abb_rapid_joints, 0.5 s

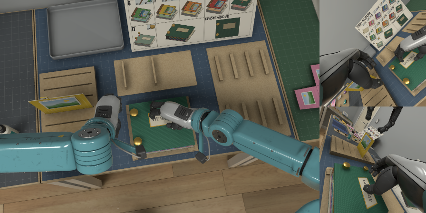R joints 125 65 -132 118 109 -12 -16, 507 -184 91, 13 31 -94, 62 71 32, 38, tips 15 21 124, 24 73 125, 6 73 125. L joints 115 5 -82 101 67 -96 88, 487 -62 220, 0 0 -100, -100 9 0, 43, tips 15 -18 125, 24 -76 126, 7 -76 125. Torso joints 215. Base. Camera 275 -143 979, 29 -4 -95, -14 -99 0
T_ROB_R: MoveAbsJ [125.3,64.6,-132.2,117.6,109.4,-11.7,-16.2], vmax, fine, tool0;
T_ROB_R: g_MoveTo 37.5;
T_ROB_R: Set_thumb [15.0,20.7,124.3];
T_ROB_R: Set_index [24.0,73.2,125.4];
T_ROB_R: Set_middle [6.3,73.2,125.1];
T_ROB_L: MoveAbsJ [114.7,5.4,-82.3,100.8,66.8,-96.0,87.8], vmax, fine, tool0;
T_ROB_L: g_MoveTo 43.2;
T_ROB_L: Set_thumb [15.2,-17.7,124.5];
T_ROB_L: Set_index [23.7,-76.2,125.6];
T_ROB_L: Set_middle [6.9,-75.6,124.8];
Set_torso [214.5];
Set_base [0.0,0.0,0.0];

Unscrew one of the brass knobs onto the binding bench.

T_ROB_R: MoveAbsJ [129.9,64.8,-134.9,118.9,112.4,-12.1,-18.0], vmax, fine, tool0;
T_ROB_R: g_MoveTo 37.7;
T_ROB_R: Set_thumb [15.1,20.9,124.3];
T_ROB_R: Set_index [23.8,74.0,125.5];
T_ROB_R: Set_middle [6.7,73.2,125.1];
T_ROB_L: MoveAbsJ [110.1,0.7,-89.8,103.3,60.6,-91.8,94.6], vmax, fine, tool0;
T_ROB_L: g_MoveTo 43.5;
T_ROB_L: Set_thumb [14.7,-17.0,124.0];
T_ROB_L: Set_middle [6.9,-75.8,124.9];
Set_torso [204.9];
Set_base [-0.2,0.0,0.0];
